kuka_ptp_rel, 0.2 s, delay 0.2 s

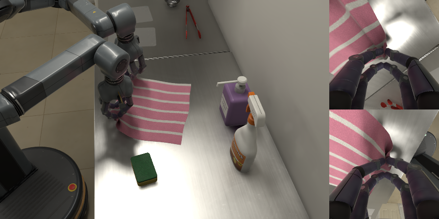R joints 81 -16 -90 71 90 -87 -152, 471 331 955, -15 6 -99, -51 -86 3, 0, tips 22 -4 177, 22 14 177, -22 8 177, -22 -6 177. L joints -45 59 43 135 65 -104 13, 392 513 960, -2 11 -99, -99 13 3, 0, tips 22 9 177, 22 -10 177, -22 -8 177, -22 6 177. Torso joints 672. Camera 1036 -144 1791, -39 52 -76, 80 59 0

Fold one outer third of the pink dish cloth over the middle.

R: PTP_REL {A1 0.38, A2 0.90, A3 0.00, A4 2.87, A5 0.05, A6 0.51, A7 5.45}
L: PTP_REL {A1 -0.58, A2 -0.77, A3 1.10, A4 0.15, A5 -0.21, A6 -0.05, A7 -3.89}
L: GRIP(0.5)
SET_torso({t1 1.2})
